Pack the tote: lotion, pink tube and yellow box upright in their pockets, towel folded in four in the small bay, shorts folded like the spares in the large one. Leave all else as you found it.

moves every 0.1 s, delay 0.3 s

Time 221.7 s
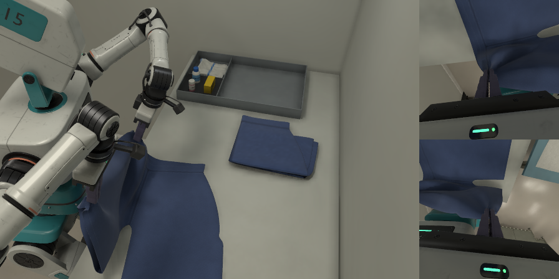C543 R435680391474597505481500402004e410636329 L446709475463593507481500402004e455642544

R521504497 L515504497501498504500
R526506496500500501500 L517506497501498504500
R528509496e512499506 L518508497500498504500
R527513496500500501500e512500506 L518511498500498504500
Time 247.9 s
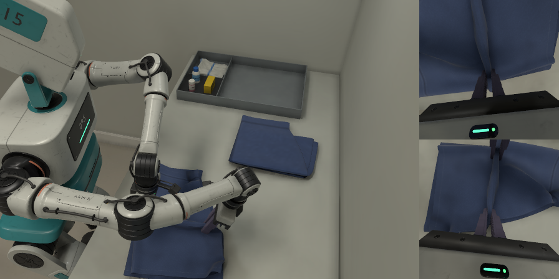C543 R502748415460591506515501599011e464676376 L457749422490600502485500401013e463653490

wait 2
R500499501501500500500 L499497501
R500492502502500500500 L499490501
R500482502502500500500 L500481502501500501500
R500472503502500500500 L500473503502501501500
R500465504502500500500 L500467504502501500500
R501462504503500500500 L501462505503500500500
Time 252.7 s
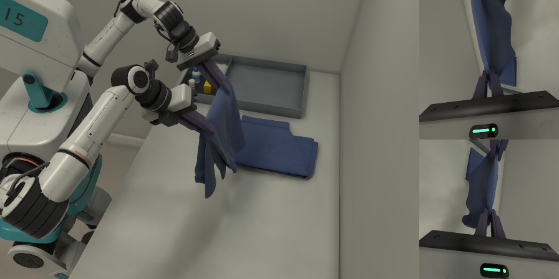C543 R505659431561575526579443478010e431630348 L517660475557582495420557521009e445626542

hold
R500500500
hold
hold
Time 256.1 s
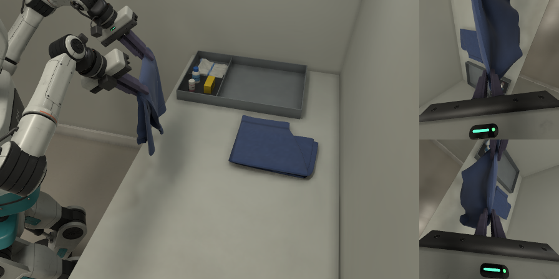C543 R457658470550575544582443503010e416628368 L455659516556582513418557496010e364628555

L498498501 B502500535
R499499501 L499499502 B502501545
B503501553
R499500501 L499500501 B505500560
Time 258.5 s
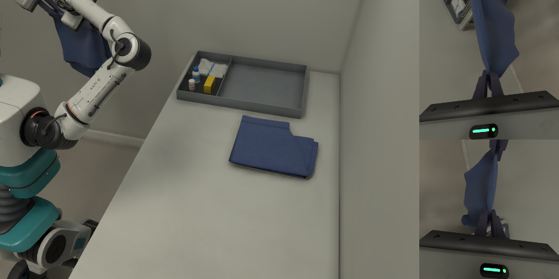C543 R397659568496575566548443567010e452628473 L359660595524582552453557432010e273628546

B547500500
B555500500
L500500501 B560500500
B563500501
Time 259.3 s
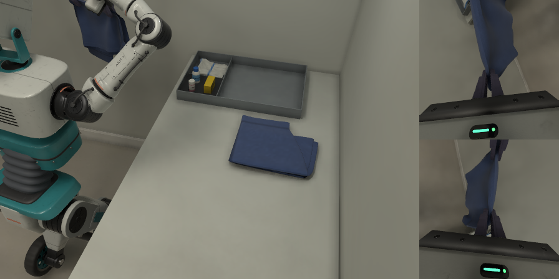C543 R409659601496575566548443567010e465628506 L372660628524582552453557432010e285628579

B544500500
B534500500
B523500500
B511500500
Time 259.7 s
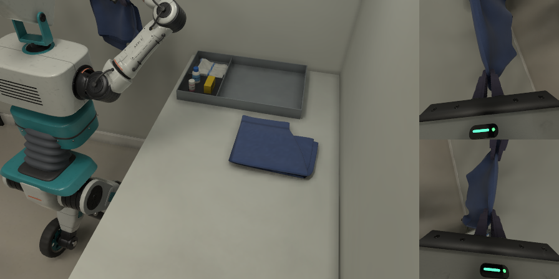C543 R419659626496575566548443567010e474628531 L381660653524582552453557432010e294628603

B503500497
B501500490
B504500481
B508500472
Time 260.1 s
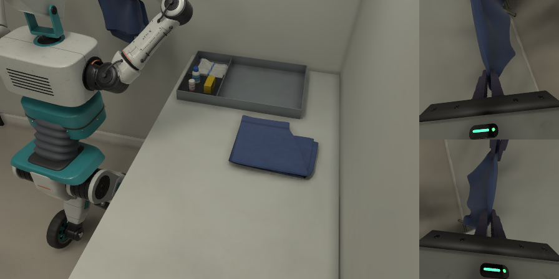C543 R422659636496575566548443567010e477628541 L385660663524582552453557432010e298628614

L501500501 B511500464
R501500500 L501500500 B513500456
R501500499 B515499448
L501500500 B516499441
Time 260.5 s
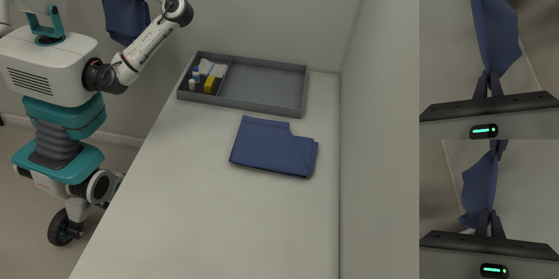C543 R429658634500575567551443564010e479628536 L392660663527582551450557435010e304628618

B518499436
R501499499 L501499499 B519499431
B520499426
B521498423
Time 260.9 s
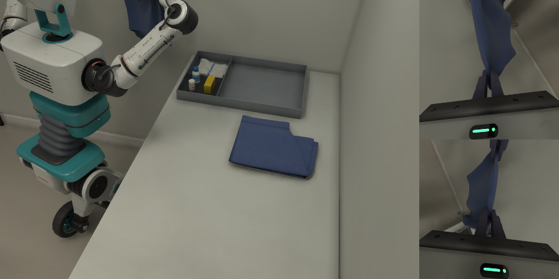C543 R448659628510575566560443556010e483628523 L417660662534582546440557443010e322628632

B521498421
L500500500500501500500 B522498420
B522499419
L500499500 B522499420
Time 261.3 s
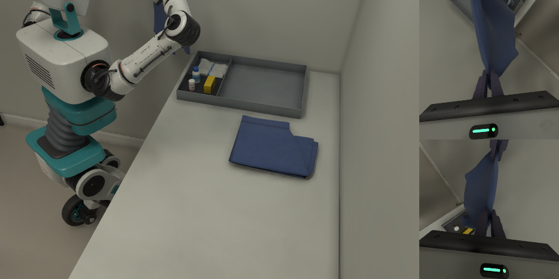C543 R474658614524575562571443541010e484628504 L451660654544582537429557458010e352627646

B521498422
B520498425
B519499428
B518499433
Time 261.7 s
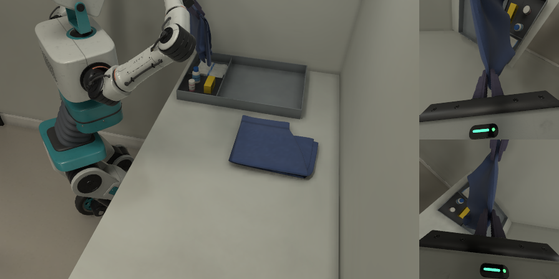C543 R497659592539575554579443522010e481628484 L485660637551582525421556477009e387628653

B517499439
B515499445
B513499452
R499499501 L499499501 B511500460
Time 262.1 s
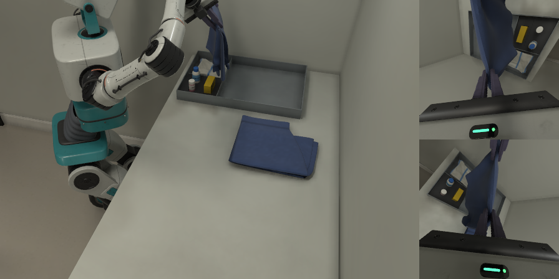C543 R513658569550575544582443504010e473628466 L511660615556582513418557495009e419628652

B508500468
L499500502 B506500476
B504500485
R499500501 L499499501
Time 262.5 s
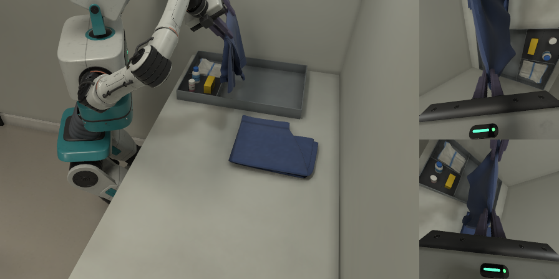C543 R521658551556575537582443492010e466628456 L526660597557582505418557508009e441628648

R500500501 L499499502500499500500
L499499501
hold
hold
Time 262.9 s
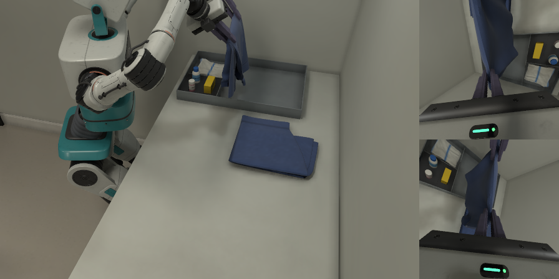C543 R523659545557575534581443488010e464628453 L530660590557582502418557512009e447628646

hold
R499499500
hold
hold
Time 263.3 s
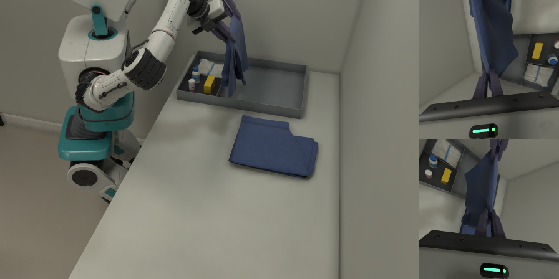C543 R523659545557575534581443488010e464628453 L530660591557582502418557511009e447628646

R500500500
hold
hold
hold
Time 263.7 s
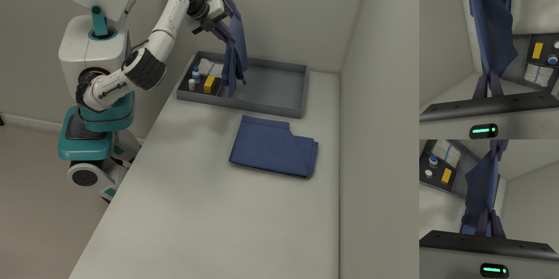C543 R523658545557575534581443488010e464628453 L530660591557582502418557511009e447628646

hold
hold
hold
hold
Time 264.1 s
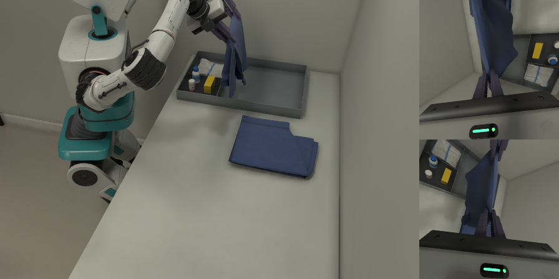C543 R523659545557575534581443488010e464628453 L530660591557582502418557511009e447628646

hold
hold
hold
R501500500
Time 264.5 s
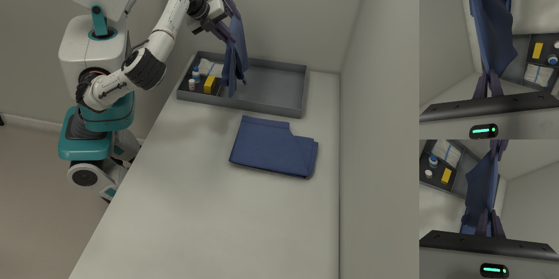C543 R523659545557575534581443488010e464628453 L530660591557582502418557511009e447628646

R504500504500501499500 L505499503500501499500
R509500508499502498500 L510498506501502497500
R515500512499502497500 L516499511500502497500
R519500516499501497500 L521500515500501496500
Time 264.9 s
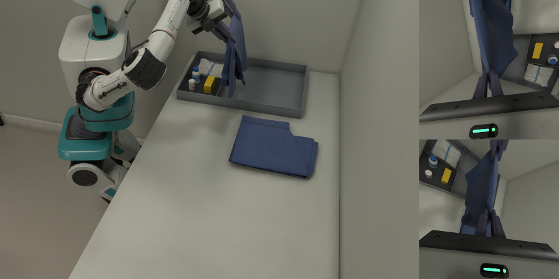C543 R523659545557575534581443488010e464628453 L530660591557582502418557511009e447628646

R524499518500501496500 L528500518499502496500
R528500520500502495500 L531500520499502495500
R530501520500502494500 L533501520499502495500
R530501520499502494500 L533501519500502494500
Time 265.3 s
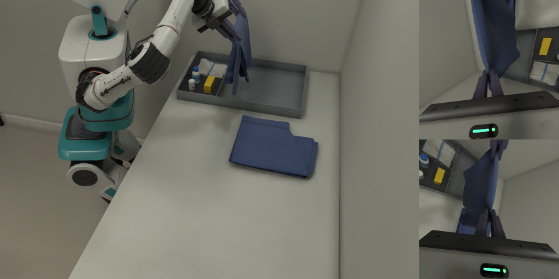C543 R529659550560573531579440487010e467627459 L537659595561580501421560513009e448630647

R530500519499502494500 L533501517500502494500
R530500518500502494500e507501525 L533500518499501494500
R531501517500501495500e506503524 L533501516499501495500
R531502516499501494500 L533502515499501494500
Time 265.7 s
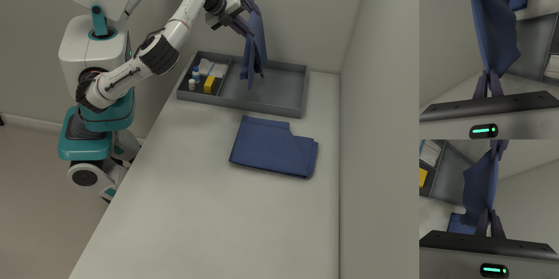C543 R542659559566569528574435486010e472627470 L551660603566575497426565515009e451635649

R531504515499501494500 L533504514499501494500
R531506514499501494500 L533505515499501494500
R532509514499501494500 L534509513499501494500
R532511513500501494500 L534512512499501494500
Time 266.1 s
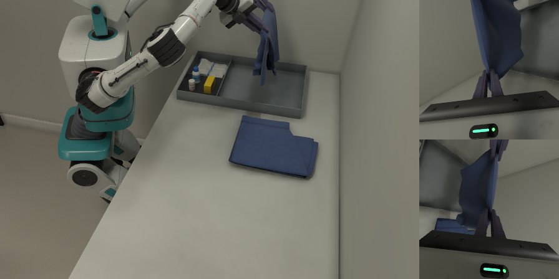C543 R556660566572565526569429485010e475629482 L566661611571570495431571515009e456640647

R532513512499501494500 L534514512499501494500
R531514511499501494500 L533514511499501494500
R527514510499501494500 L529513509499501494500
R523512507500501495500 L524511507499500495500
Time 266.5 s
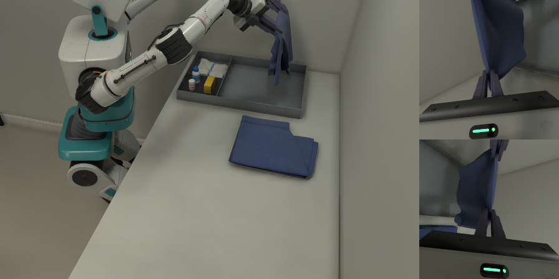C543 R570664572577559523563424485010e479634493 L581665616576565492437576515009e462646643

R517508504500501497500 L517507505500500496500
R511505502500500498500 L512505503500500497500
R505502502500500498500
hold
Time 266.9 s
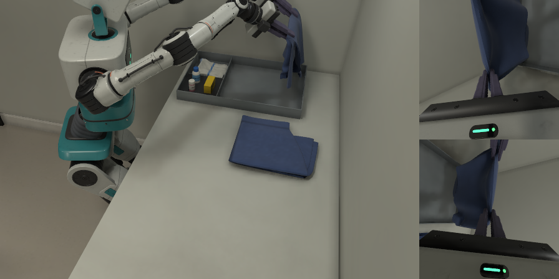C543 R582670576581554521557419485010e482642502 L593671620580559490443581514007e468653636

hold
L500499500
hold
hold
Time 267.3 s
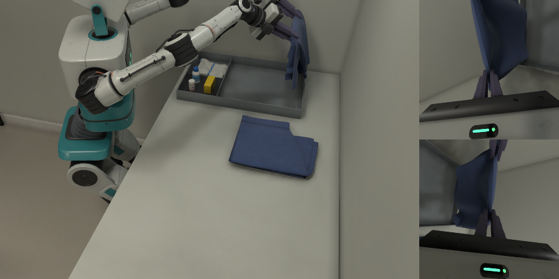C543 R585672577583552521555418485010e483644505 L597673621582557490444582514007e469655634

hold
hold
hold
hold
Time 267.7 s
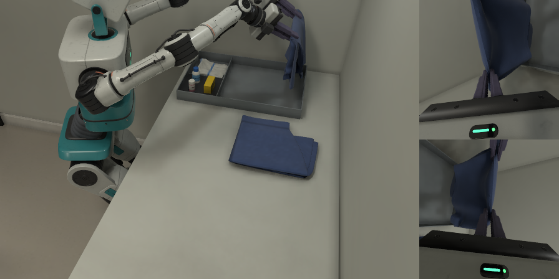C543 R585672577583552521556418485010e483644504 L597673621582557490444582514007e469655634

hold
hold
hold
hold
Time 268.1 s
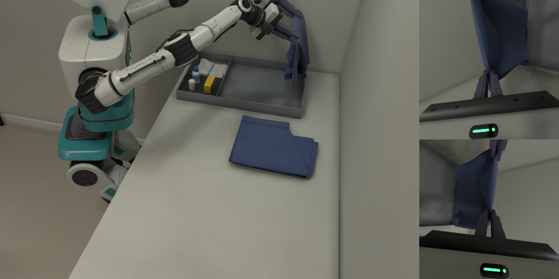C543 R585672577583552521556418485010e483644504 L597673621582557490444582514007e469655634

hold
hold
hold
hold
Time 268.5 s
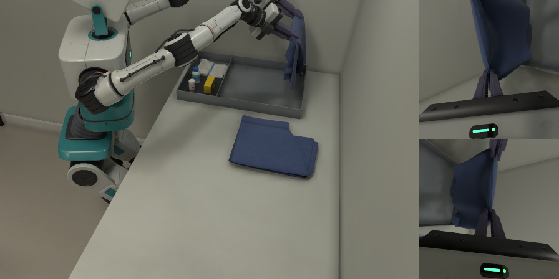C543 R585672577583552521556418485010e483644504 L597673621581557490444582514007e469655634

hold
hold
hold
hold
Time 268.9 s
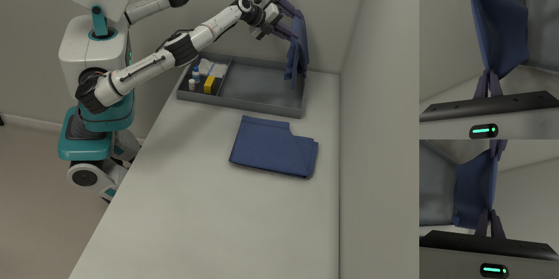C543 R585672577583552521556418485010e483644504 L597673621582557490444582514007e469655634

hold
hold
hold
hold
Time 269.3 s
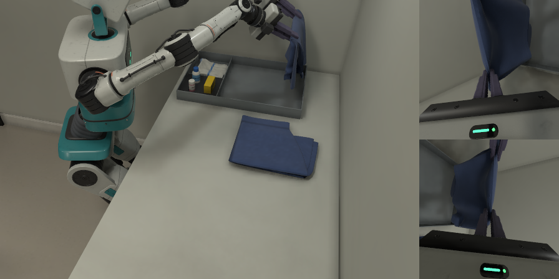C543 R585672577583552521556418485010e483644504 L597673621581557490444582514007e469655634

hold
R500504499 L499503500
R500508500499500500500 L499507500
R499514501 L499513501
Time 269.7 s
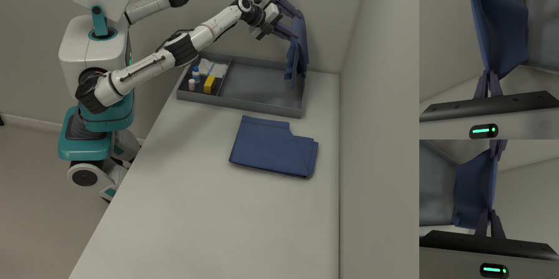C543 R585672577583552521556418485010e483644504 L597673621581557490444582514007e469655634

R497518501 L498518502
R496523501 L496522502
R495526501 L494525502
R493527502 L492527502e493506519
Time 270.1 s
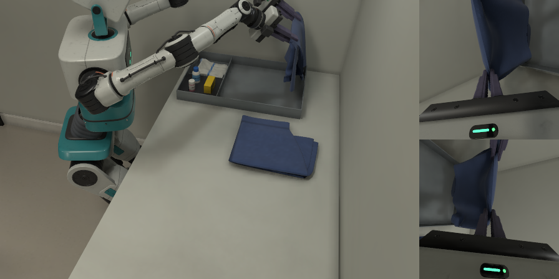C543 R585676577582553521556418486010e483645504 L596676621582557490444582514007e469656636

R491527502500500501500 L491528503
R488527503 L488527503500501501500
R486526504501500502500 L486526503500500502500
R485523504501500502500 L485522504500500502500
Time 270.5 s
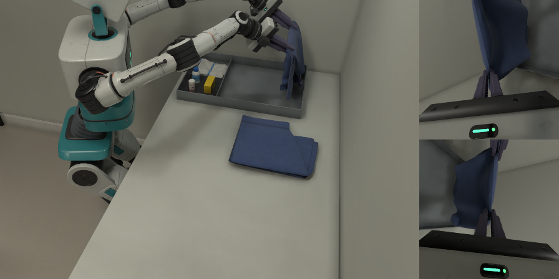C543 R583687578583552521555418486010e485647502 L594687622582557490444582514007e466660644

R483519503500500503500e500499499 L483519504501500503500
R479515504500500504500e499496499 L479515505501500504500
R476511505501500505500e498495498 L476511506501500505500
R474510506502500506500 L473509507501501506500
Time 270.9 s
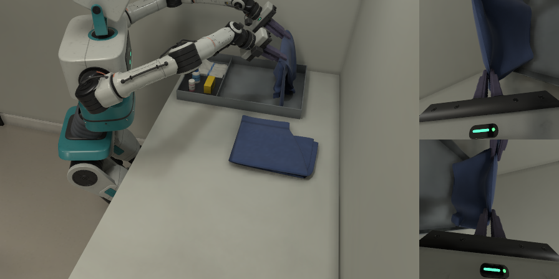C543 R577698579581554521557419485010e486649501 L588699624580559490443581514007e462662652

R472510506501500507500 L472510507501501507500
R473511506501500507500 L474511506502500507500
R475513506502500507500 L476512506502500507500
R478516505502500507500 L478515505502500507500
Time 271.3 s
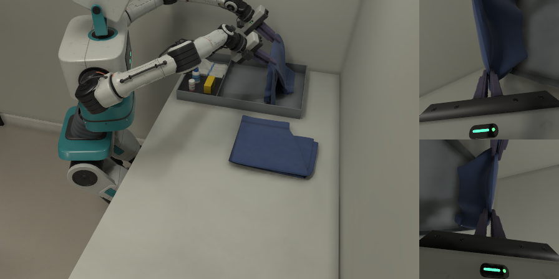C543 R567704582577559523563424484010e485647500 L578704626576564491437576516007e457662658

R480518505501500508500 L480519505502500508500
R481521505502500508500 L481522505502500509500
R482522504502500508500 L482523504502500509500
R483523504502500509500 L483523504502500509500e500499500
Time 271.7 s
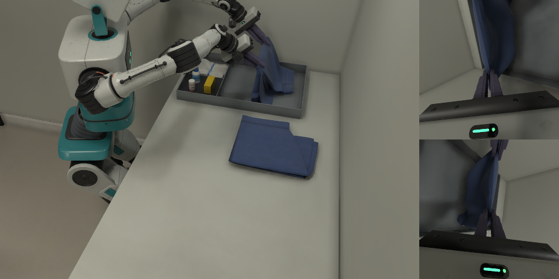C543 R556709584571566524570431482010e485647499 L568710629569572493430569518007e452661663

R483524504502500509500 L483524504502500509500
R483524504502500509500 L483523504503500509500
R483523504502500509500 L482524504503500509500
R483522504502500509500 L483522504502500509500
